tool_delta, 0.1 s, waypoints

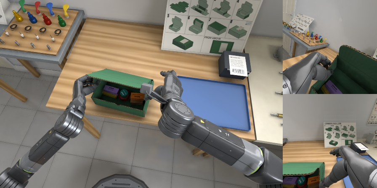R 46 536 314, -42 80 43, 56 -15 81, 96, tips 15 -12 123, 21 102 126, 4 106 125, -13 107 122, -28 103 103. L -194 613 378, 61 46 65, 66 17 -73, 2, tips 15 -46 123, 21 -66 125, 4 -61 124, -12 -57 121, -27 -61 109. Base. Camera 1528, -1 89 46, 100 1 0

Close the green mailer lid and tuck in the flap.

R534519471509483485500t500500500i500504498m500500500r500500500l500501500 L497501502499499500498t500493497i500510497m500504498r500500500l500499500 B500500500
